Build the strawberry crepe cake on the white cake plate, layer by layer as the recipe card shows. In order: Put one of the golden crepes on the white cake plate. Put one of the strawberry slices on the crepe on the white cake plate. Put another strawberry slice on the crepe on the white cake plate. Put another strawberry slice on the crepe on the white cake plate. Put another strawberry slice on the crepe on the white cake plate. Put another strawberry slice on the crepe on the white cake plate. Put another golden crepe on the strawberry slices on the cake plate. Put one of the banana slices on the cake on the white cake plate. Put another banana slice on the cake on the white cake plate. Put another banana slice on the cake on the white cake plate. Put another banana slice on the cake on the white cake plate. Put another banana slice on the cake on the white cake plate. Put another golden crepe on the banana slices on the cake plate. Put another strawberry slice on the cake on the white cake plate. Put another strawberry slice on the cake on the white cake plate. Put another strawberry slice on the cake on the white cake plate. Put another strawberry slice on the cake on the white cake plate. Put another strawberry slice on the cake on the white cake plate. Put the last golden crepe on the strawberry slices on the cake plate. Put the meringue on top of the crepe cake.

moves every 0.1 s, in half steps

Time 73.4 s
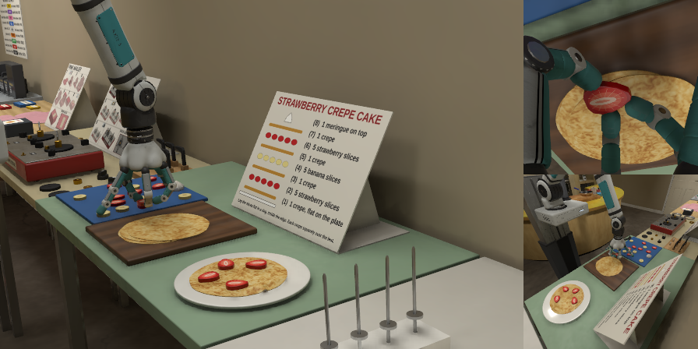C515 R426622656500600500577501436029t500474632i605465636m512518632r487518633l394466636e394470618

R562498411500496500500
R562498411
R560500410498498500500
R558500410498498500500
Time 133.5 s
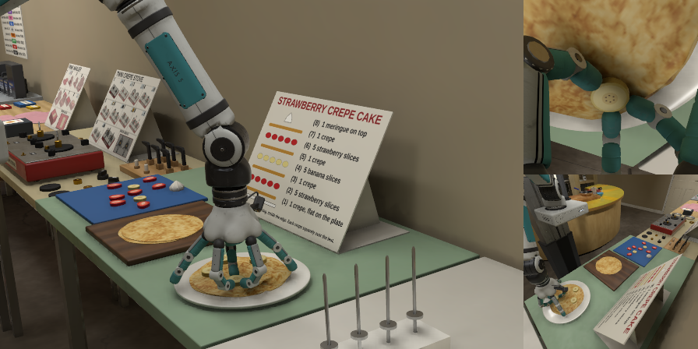C515 R480629550500600500514500401029t500475632i606466635m513518633r488517632l395466636e424481557

R498498500
hold
hold
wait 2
Rt500501500m499499499r500499499
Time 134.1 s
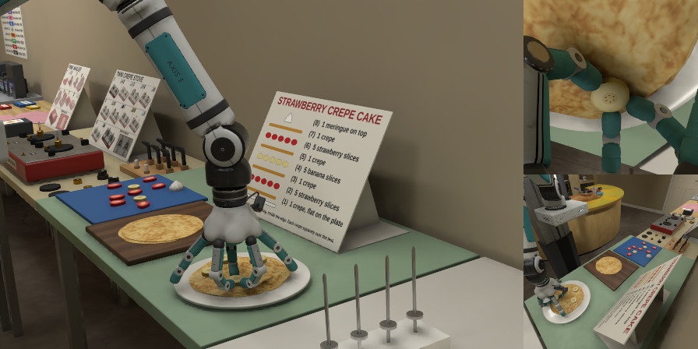C515 R480629550499600500513500401029t500475632i606466635m513518633r488517632l395466636e424481557

R498500501t500499500i501499499m500501500r498501500l498499499
R498498501t500495502i505498496m504506502r495506502l495498496
R498492501t500492502i507497494m507509502r493510502l493498494
R495480505i506498495m506509502r494509502
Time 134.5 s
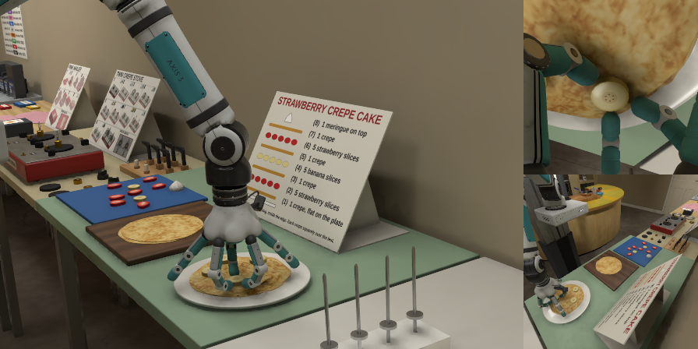C515 R480628551499600500513500401044t500469634i611464631m517524634r483524634l389464631e424481557

R490472514
R479472542
R465476572500498500500
R456484590
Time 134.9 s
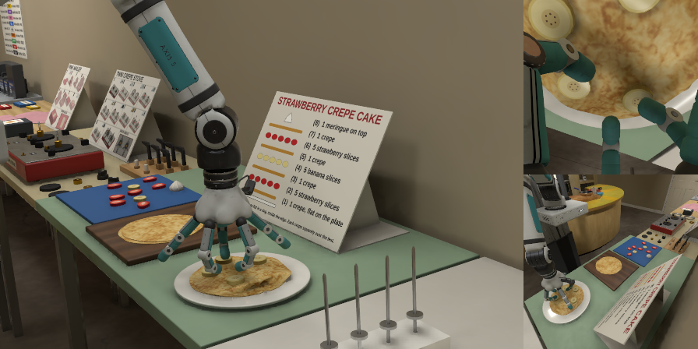C515 R475623562500600500514500401051t500466634i613463629m520528635r480527635l387464629e421475562

R455492596
R454496598
R452498597502498500500
R453498595
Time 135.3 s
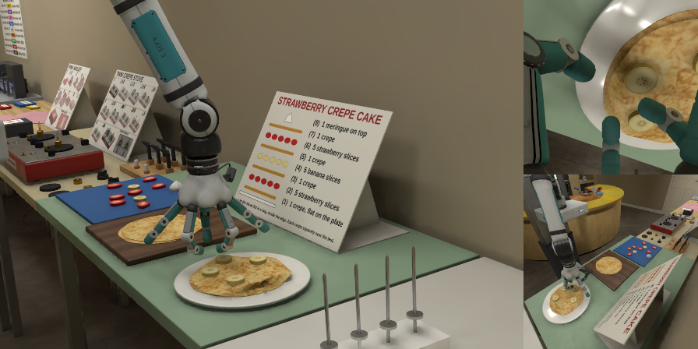C515 R466622583500600500515500401051t500466634i613463629m520528635r480527635l387464629e417471575

R455498596
R455496596
R455496594500498500500
R455498594
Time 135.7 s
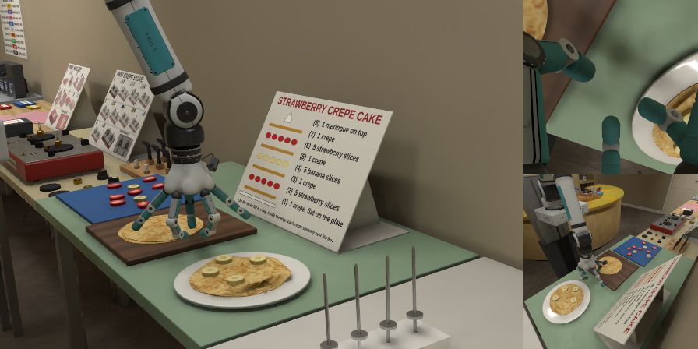C515 R456622604500600499516499401051t500466634i613463629m520528635r480527635l387464629e413469587

R455500594
R455498594
R455498596
R455498596502498500500
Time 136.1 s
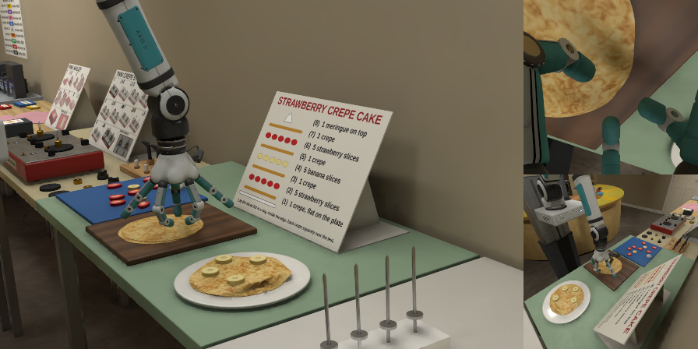C515 R447622625500600499516499401051t500466634i613463629m520528635r480527635l387464629e407469600

R455500594
R456500592
R456500592
R456498592
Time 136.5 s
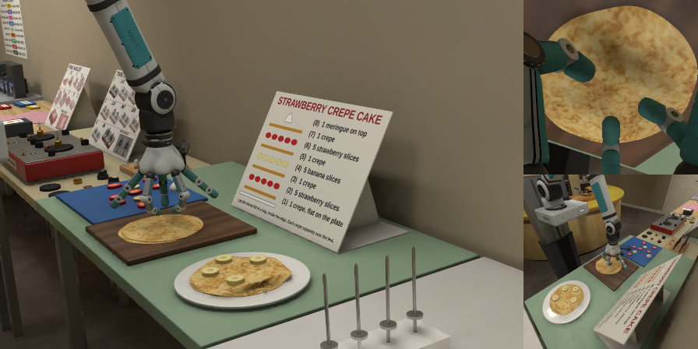C515 R437622646500600499517499401051t500466634i613463629m520528635r480527635l387464629e401470611

R454498591502498500500
R453496593
R455496594
R457496594
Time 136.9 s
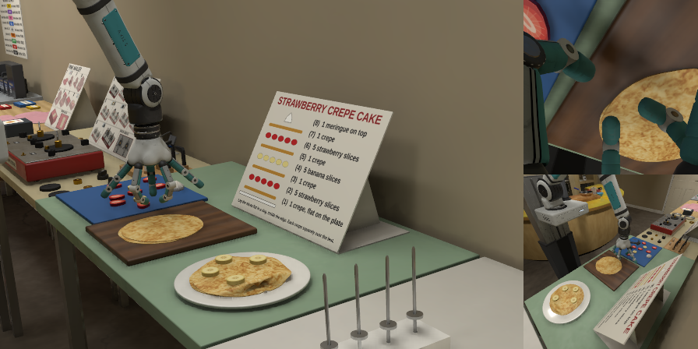C515 R429622664500600500518500402051t500466634i613463629m520528635r480527635l387464629e393474622

R457498594502498500500
R457498594
R456504590
R460510583
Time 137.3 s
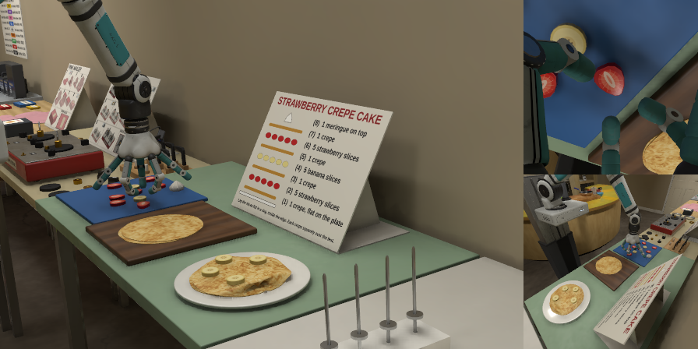C515 R418623688500600500518500402051t500466634i613463629m520528635r480527635l387464629e387479631

R467518572
R477524548
R488526522
R497514505
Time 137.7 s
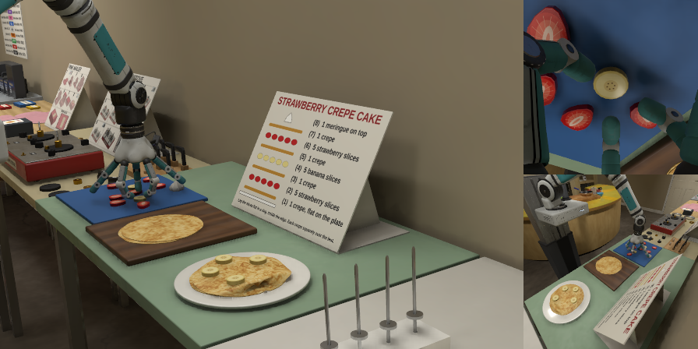C515 R414628697500600500518500402051t500466634i613463629m520528635r480527635l387464629e384487638

hold
hold
hold
R500514498t500503498m499498498r501498498
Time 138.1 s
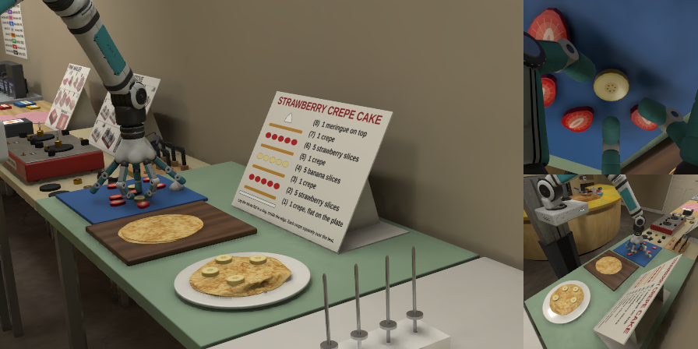C515 R414628697500600500518500402051t500467634i613463629m520528635r480527635l387464629e384488638

R502528500t500506498m497496498r503496498
R502522500
R502506499t500502500m498496499r502497499
Rm498496500r503496500
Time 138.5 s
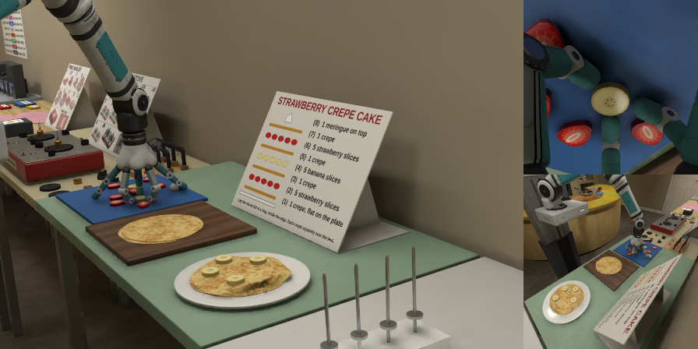C515 R415632698500600501518501402041t500472632i613463629m517523633r483523633l387464629e385491639

Rm497496500r503496500
Rt500500501m497496500r503496500
R497502495498498500500t500503501m497496500r503496500
Rt500505501m497496500r503496500
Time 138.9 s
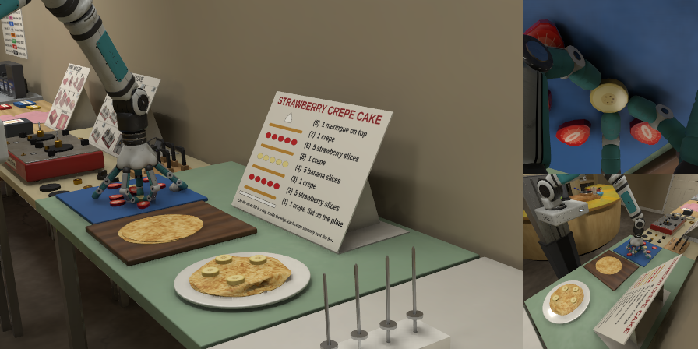C515 R415632698500600501519501402032t500474632i613463629m513519633r487519633l387464629e385491639

Rm497496500r503496500
R497502495t500499500m497496500r500499500
Rt500501499i499500501m499499499r501498499l501500501
R497496495t500502498i497501503m499499498r501498498l504501503
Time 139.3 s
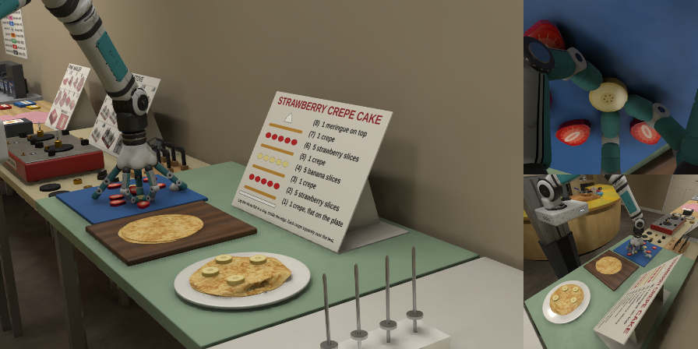C515 R415632698500600501519501402029t500475633i613463629m512517633r487517633l387464630e385491639

R497490495i496501504l505501504
R499482498i496502504l505501504
R501476496i497501503l506502505
R504466491
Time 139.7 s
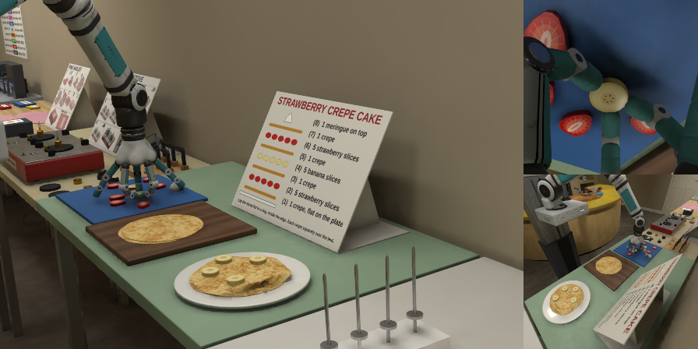C515 R414628697500600500519500402028t500475632i608465633m512517632r487517633l394466635e384489638

R508458485i498500501l505502504
R506464483
R506476485i498501501
Ri496502503
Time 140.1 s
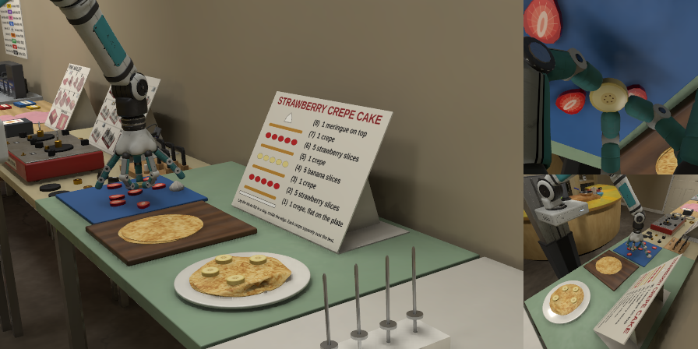C515 R416622694500600500519500402028t500475632i605466635m512517632r487517633l398467638e384483635

hold
R500498498
hold
R501498494
R509498482500498500500m500499499
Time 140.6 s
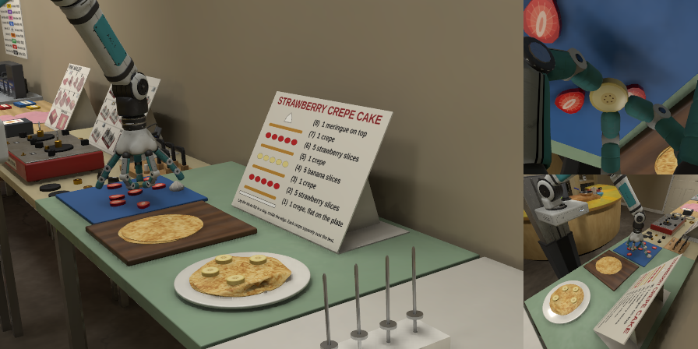C515 R416622694500600500519500402028t500475632i603467638m512517632r487517633l398467638e384483635

R517498465500496500500t500502499r501499499l499500499
R532498440500492500500i501499499m500499500
R545498419500486500500l498499499
R553498406500484500500l498499499
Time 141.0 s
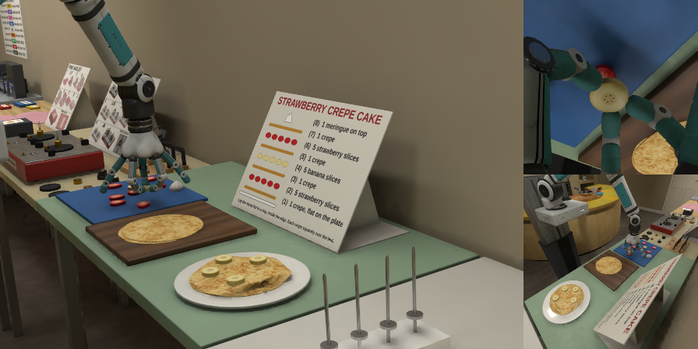C515 R423622683500600500525500403029t500475632i603466637m513517633r488517632l397467637e389479630

R556498403500484500500i501500499
R556498401500484500500i501500499l497499497
R554496400500484500500
R554496402500484500500i501500499l496499496
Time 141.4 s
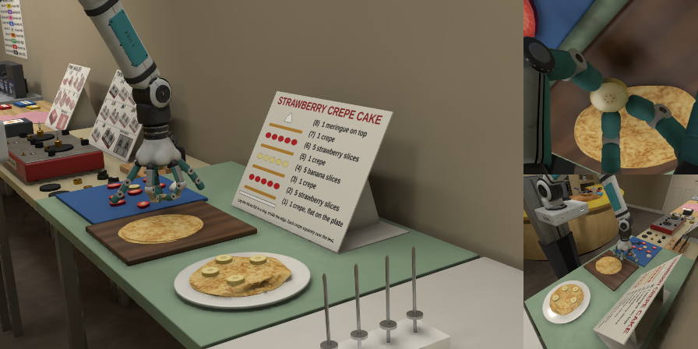C515 R435622662499600501537501407029t500475632i604466636m513517633r488517632l396466637e397474620

R554496402500484500500
R556496403498484500500
R554496402499484498500
R554496402500484498500
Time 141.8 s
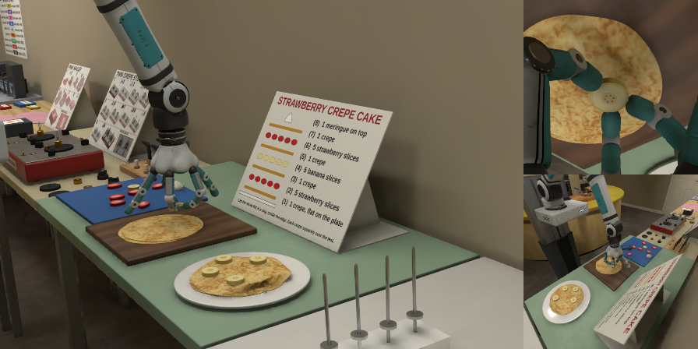C515 R447622641500600500548501412029t500475632i604466635m513517633r488517632l396466637e404472609

R556496403500484500500
R556498403498484500500
R556498403498484500500
R556498401498484500500
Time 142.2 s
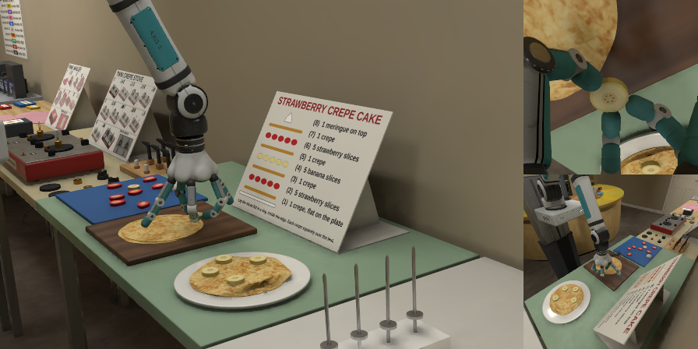C515 R459621620499600500559501419029t500475632i604466635m513517633r488517632l396466637e411472597

R556500401500484500500
R554500400500484500500i501500500m499499499r500499500
R552498402498484500500
R554498402499484498500
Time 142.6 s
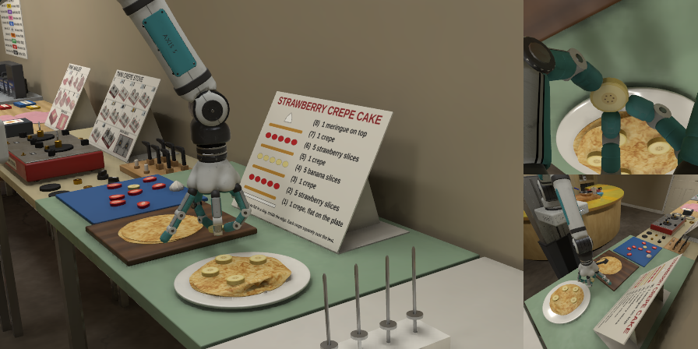C515 R471621599499600500568501427029t500475632i606466635m513517633r487518633l396466637e417474584

R553500404499484498500
R555498405500484500500
R555498405500484500500
R551500406498486500500
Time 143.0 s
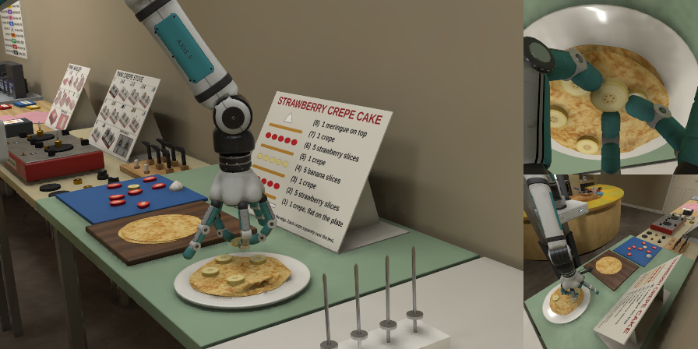C515 R483622578499600501577501436029t500475632i606466635m513517633r487518633l396466637e422478572

R547504411498486500500
R542512424499488498500
R534520439500492498500
R521526460500494500500
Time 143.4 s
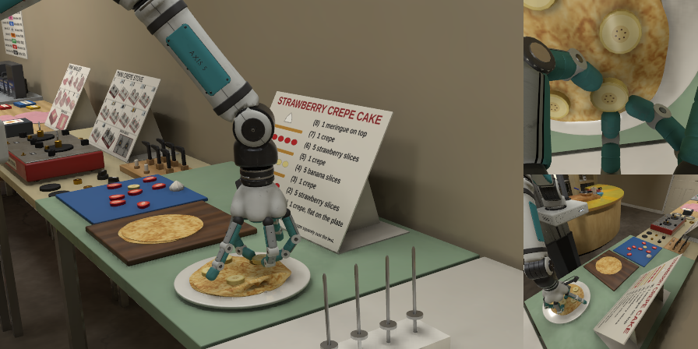C515 R493624561499600501582501443029t500475632i606466635m513517633r487518633l396466637e426485563

R509526480
R502516492
R499504498499500498500
hold
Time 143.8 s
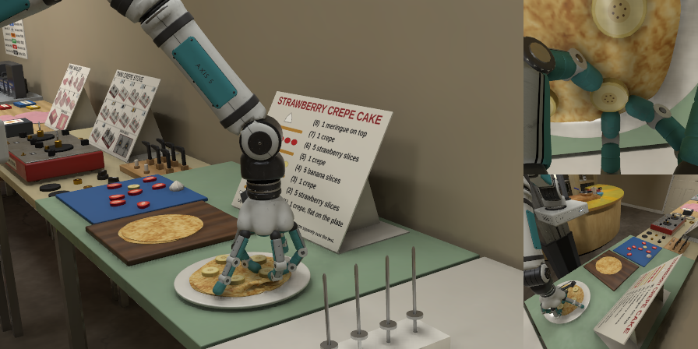C515 R495629558499600500583501444029t500475632i606466635m513517633r487517633l396466637e428489561

R498496501
hold
hold
R498498501
R497498503
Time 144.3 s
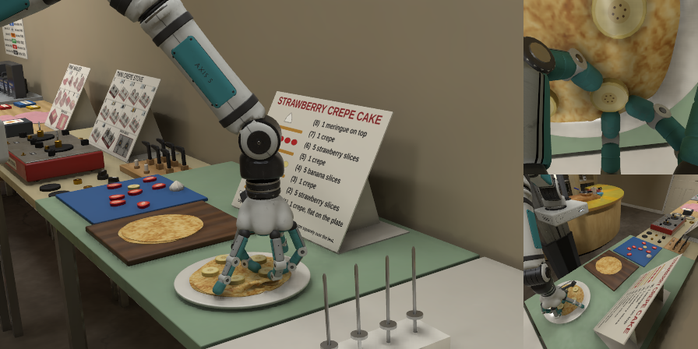C515 R495628558500600500583500444029t500475632i606466635m513517633r487518633l396466637e428488562

hold
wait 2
R496498499t500501499i501499499m500500499l495498496
Rt500498500i503499497m502503500r498503500l494498495
R498496500t500494501i506498495m505507500r495507500l495498496
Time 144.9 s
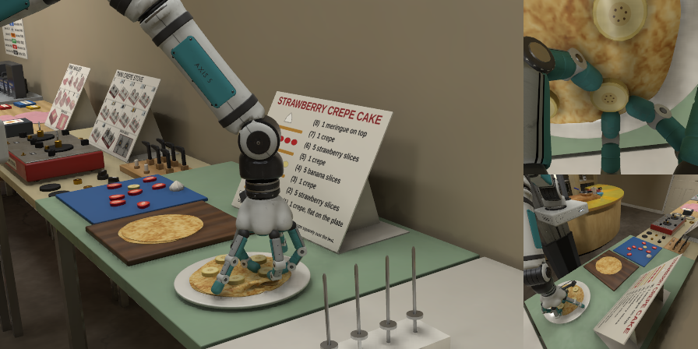C515 R494628558500600500583500444030t500475632i606466635m513518632r487518633l394465635e428488562

R498492501t500493500i506498494m506508500r494508499l496499497
R495480505500494500500t500495500i505498496r496506500l496499497
R490470514500484500500l496499496
R476466539498470501500
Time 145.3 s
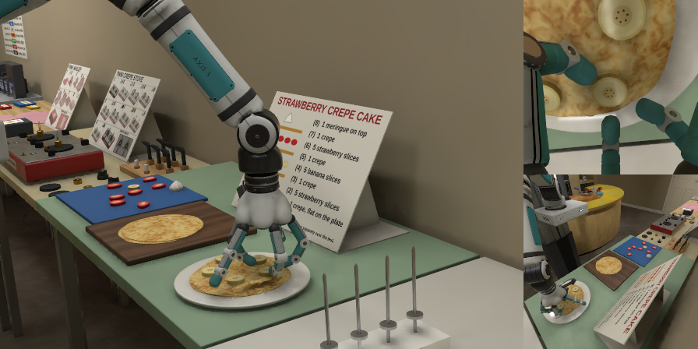C515 R494625560500600500586500449047t500468633i613463629m519526632r482525633l390464632e427485563

R460468568498460501500
R449478586497454503500
R448488592497454503500
R448496592499454504500
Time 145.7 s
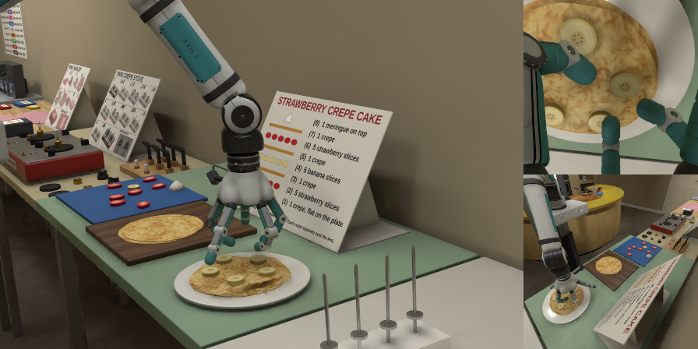C515 R484621577498600497598501479047t500468633i613463629m519526632r482526633l388464629e422478573

R446498591499454504500
R445498593499456504500
R447496594499456504500
R447498594501456504500
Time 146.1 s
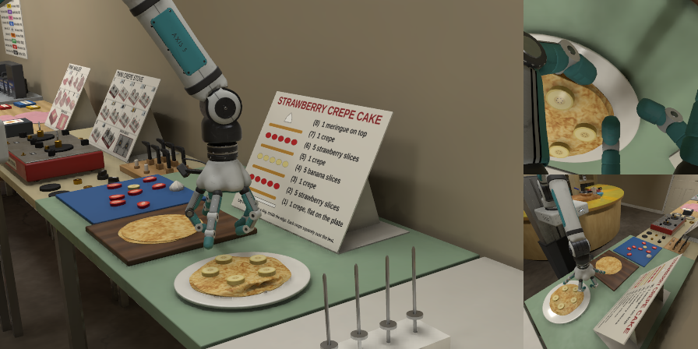C515 R473620597497600495599504513048t500468633i613463629m519526632r482526633l388464629e418474585

R446498591501454504500
R446498591501454504500
R446498591501456504500
R448498592500456506500
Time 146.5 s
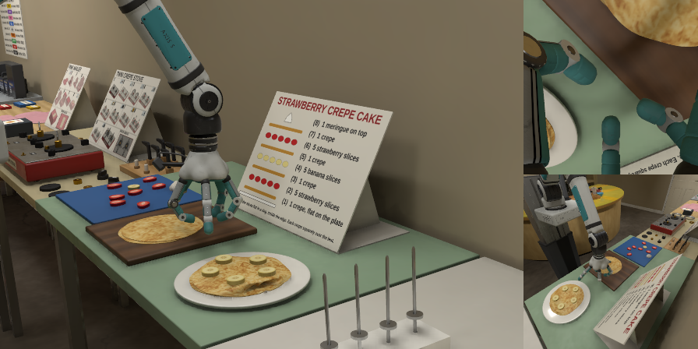C515 R462620617496600494589506546048t500468633i613463629m519526632r482526633l388464629e412473597

R448498592499456506500
R448500590501456504500
R449504588501458504500
R453514579500464506500
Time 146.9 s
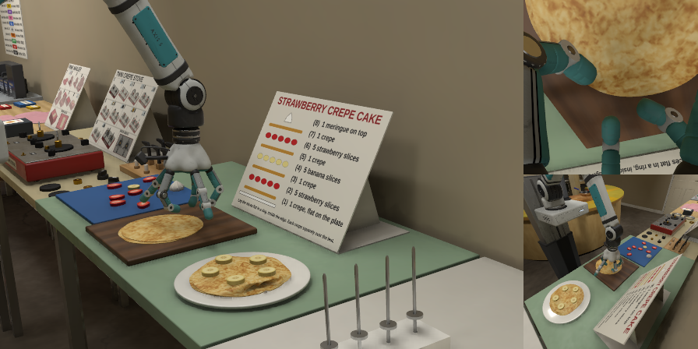C515 R450621637495599491569510572048t500468633i613463629m519526632r482526633l387464629e407474609

R460526568501470504500
R473532543501482502500
R487530519
R497518505
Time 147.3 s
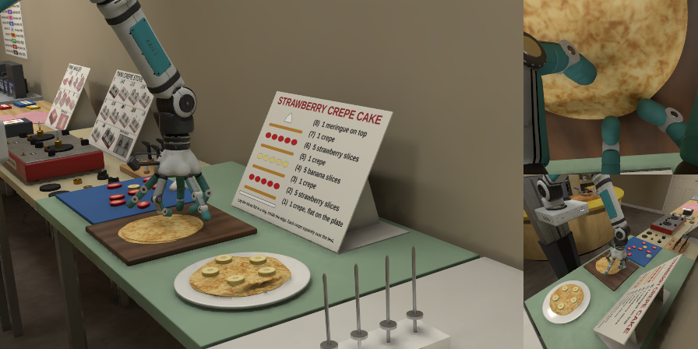C515 R444627648494599490557512581048t500468633i613463629m519526632r482526633l388464629e405480616

R500504500502500500500
hold
hold
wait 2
R501500496
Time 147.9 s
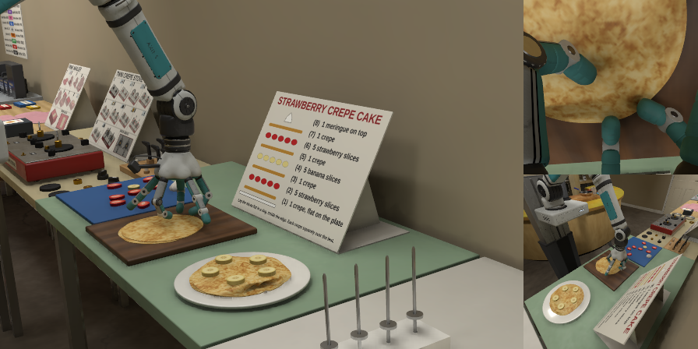C515 R444628648494599491557511581048t500468633i613463629m519526632r482526633l388464629e405481617

R501500494
hold
hold
hold
R502504500
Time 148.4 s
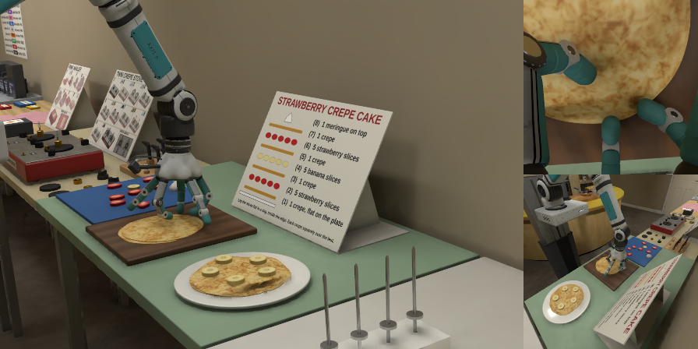C515 R445628648494599491557511581048t500468633i613463629m519526632r482526633l388464629e406481616

R504510501
R502512500
R502510500
R506504508
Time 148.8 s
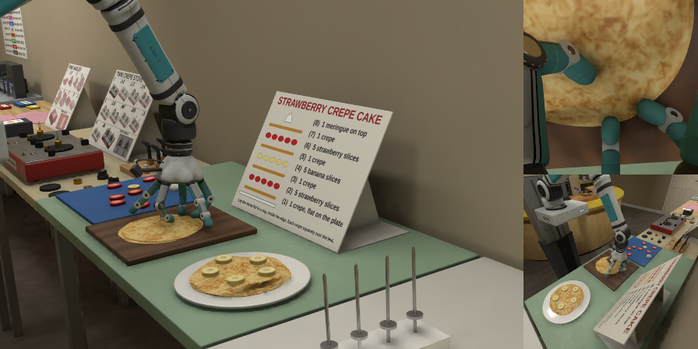C515 R445630649494599491557511581046t500468633i613463629m519525632r482525632l388464629e407483617

R512504518m500501501
R518502525r499502501
R522500528m500502502r499503502
R520500526r499503502
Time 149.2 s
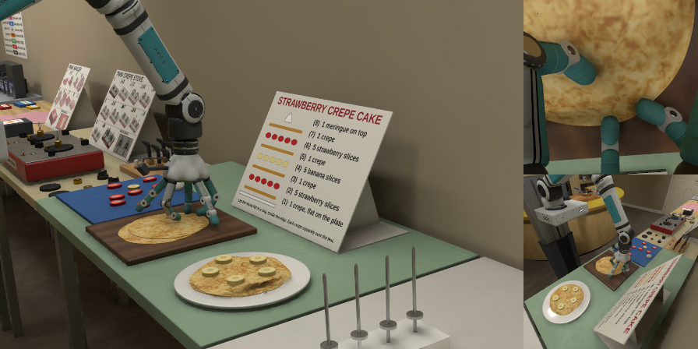C515 R449631654494599491557511581045t500468633i613463629m518524631r482524631l388464629e407486619

R517500523m500503502r499504502
R509496513
R505490503m501503502r499504502
R507490506507500496500m501503502r499503502
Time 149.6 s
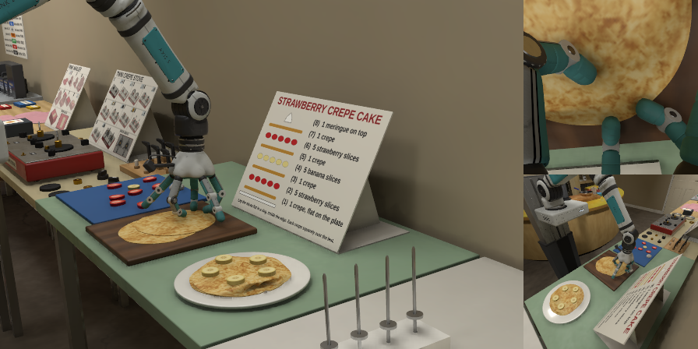C515 R451630657494599491557511581048t500468633i613463629m518526633r481527633l388464629e408488620

R511496513515500491500m501501500r499500500
R509502513513500491500m500499499r500498499
R508504508508500494500
R505506505505500497500
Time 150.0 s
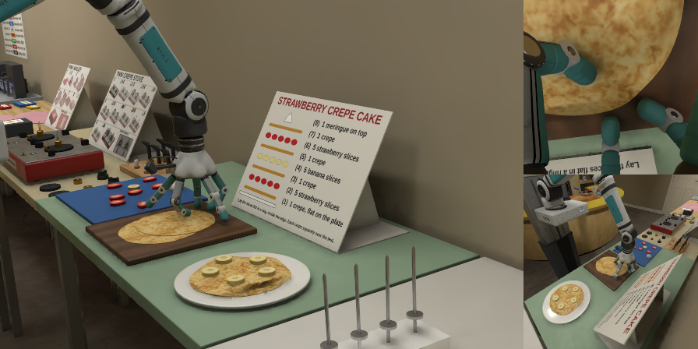C515 R453630660499600498557502582049t500468633i613463629m519527633r481527633l387464629e407487619

R502506500
R499504498
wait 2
Rt500500501m499498500r501499500
Rt500504501m497496500r503496500
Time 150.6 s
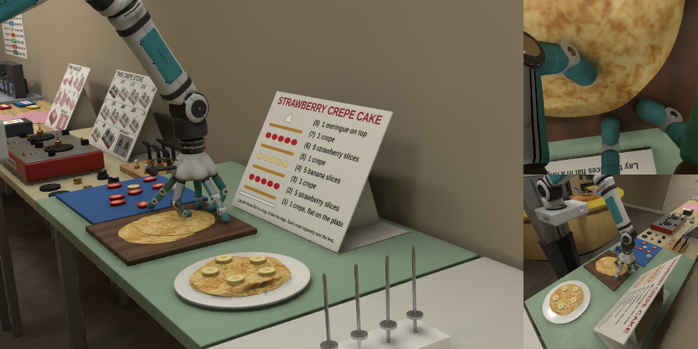C515 R454631661500600500557501582047t500469632i613463629m518525633r481526633l387464629e408487619

hold
Rm497496500r503496500
Rm497496500r503496500
Rt500502501m497496500r503496500
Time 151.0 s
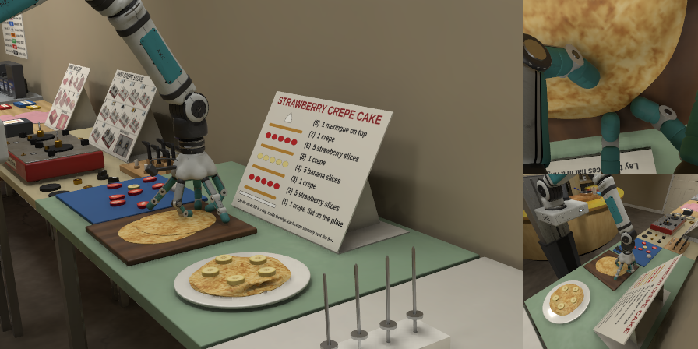C515 R454631661500600500557501582037t500472632i613463629m515521633r485521633l387464629e408487619

Rt500505501m497495500r503496500
R499500496t500505500m497495499r503496499
R498502493t500505500m497495499r504496499
R496502491t500498500m497496500r503496500
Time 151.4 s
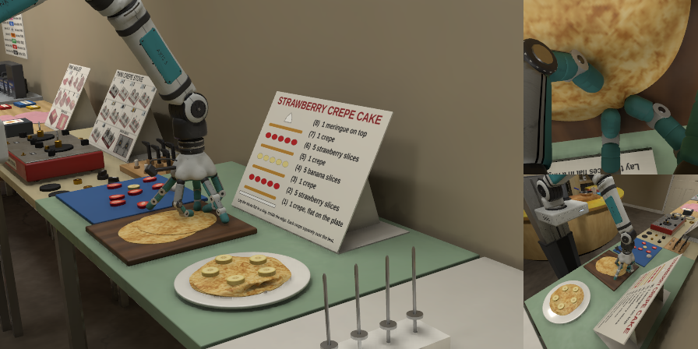C515 R453631660500600500557501582026t500477632i613463629m512516633r488517633l387464629e408487619

R496500491m497496500r503496500
R496500491m497496500r503496500
R494500490m497496500r503496500
R494500490m497496500r503496500
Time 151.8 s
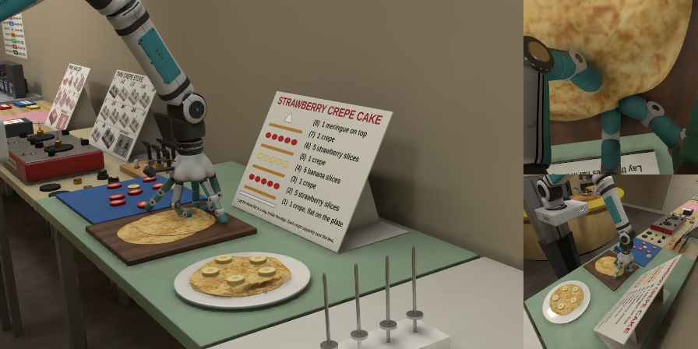C515 R453631659500600500557500582020t500475632i613463629m509511633r491512633l387464629e407486619

R494500492m497496500r503496500
R494500490t500503500m498498498r501498498
R494500490t500509496i497501503m495494494r505494494l504501504
R494500490t500514492i494502505m492490490r508490490l506502505
